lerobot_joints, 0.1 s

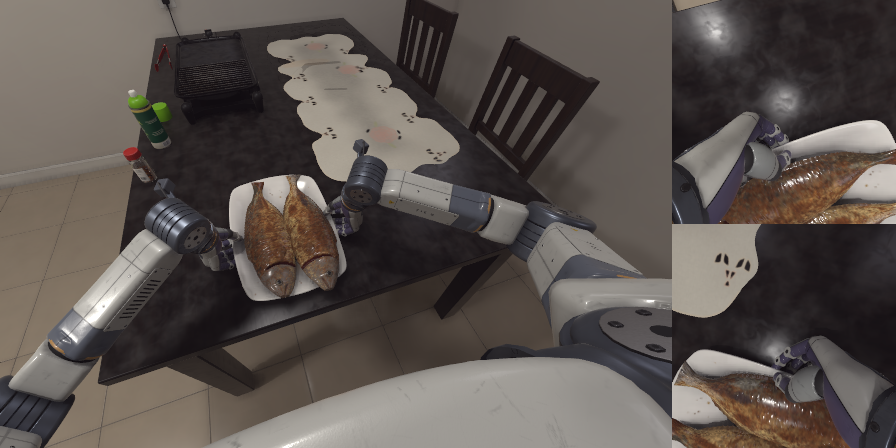R joints 46 44 -60 108 -132 78 -16, 564 -148 30, 45 65 -61, -2 -67 -74, 0, tips 22 47 121, 31 60 126, 5 58 126, -13 58 122, -26 59 109. L joints 38 28 -49 107 36 -92 160, 557 76 33, 42 -66 -62, 0 -69 73, 0, tips 16 -47 120, 22 -60 126, 3 -59 125, -13 -58 122, -28 -59 110. Torso joints 630. Camera 124 -24 575, 58 -20 -79, -32 -95 0
{"right_j1.pos": 46.3, "right_j2.pos": 44.0, "right_j3.pos": -60.1, "right_j4.pos": 108.0, "right_j5.pos": -132.1, "right_j6.pos": 78.3, "right_j7.pos": -16.2, "right_grip.pos": 0, "right_thumb_x.pos": 21.8, "right_thumb_y.pos": 47.2, "right_thumb_z.pos": 120.8, "right_index_x.pos": 30.6, "right_index_y.pos": 59.9, "right_index_z.pos": 126.1, "right_middle_x.pos": 5.2, "right_middle_y.pos": 58.4, "right_middle_z.pos": 125.6, "right_ring_x.pos": -12.7, "right_ring_y.pos": 57.8, "right_ring_z.pos": 122.0, "right_little_x.pos": -26.3, "right_little_y.pos": 59.5, "right_little_z.pos": 109.3, "left_j1.pos": 38.0, "left_j2.pos": 28.0, "left_j3.pos": -49.0, "left_j4.pos": 107.0, "left_j5.pos": 35.9, "left_j6.pos": -91.6, "left_j7.pos": 159.5, "left_grip.pos": 0, "left_thumb_x.pos": 16.2, "left_thumb_y.pos": -47.0, "left_thumb_z.pos": 120.1, "left_index_x.pos": 21.6, "left_index_y.pos": -59.8, "left_index_z.pos": 125.6, "left_middle_x.pos": 3.3, "left_middle_y.pos": -58.6, "left_middle_z.pos": 124.8, "left_ring_x.pos": -13.0, "left_ring_y.pos": -58.0, "left_ring_z.pos": 122.1, "left_little_x.pos": -27.7, "left_little_y.pos": -58.5, "left_little_z.pos": 109.8, "t1.pos": 630.2}

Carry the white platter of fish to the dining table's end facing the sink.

{"right_j1.pos": 46.1, "right_j2.pos": 43.7, "right_j3.pos": -60.2, "right_j4.pos": 108.3, "right_j5.pos": -132.3, "right_j6.pos": 77.9, "right_j7.pos": -15.9, "right_grip.pos": 0, "right_thumb_x.pos": 19.8, "right_thumb_y.pos": 71.5, "right_thumb_z.pos": 106.7, "right_index_x.pos": 20.1, "right_index_y.pos": 38.3, "right_index_z.pos": 116.8, "right_middle_x.pos": 4.5, "right_middle_y.pos": 47.9, "right_middle_z.pos": 120.5, "right_ring_x.pos": -12.4, "right_ring_y.pos": 53.3, "right_ring_z.pos": 119.9, "right_little_x.pos": -27.1, "right_little_y.pos": 57.5, "right_little_z.pos": 109.1, "left_j1.pos": 38.0, "left_j2.pos": 27.5, "left_j3.pos": -49.4, "left_j4.pos": 107.0, "left_j5.pos": 36.2, "left_j6.pos": -91.4, "left_j7.pos": 159.9, "left_grip.pos": 0, "left_thumb_x.pos": 13.1, "left_thumb_y.pos": -64.9, "left_thumb_z.pos": 110.2, "left_index_x.pos": 20.0, "left_index_y.pos": -39.3, "left_index_z.pos": 116.5, "left_middle_x.pos": 4.5, "left_middle_y.pos": -46.4, "left_middle_z.pos": 118.9, "left_ring_x.pos": -11.6, "left_ring_y.pos": -52.4, "left_ring_z.pos": 120.1, "left_little_x.pos": -24.7, "left_little_y.pos": -52.9, "left_little_z.pos": 108.2, "t1.pos": 629.9}
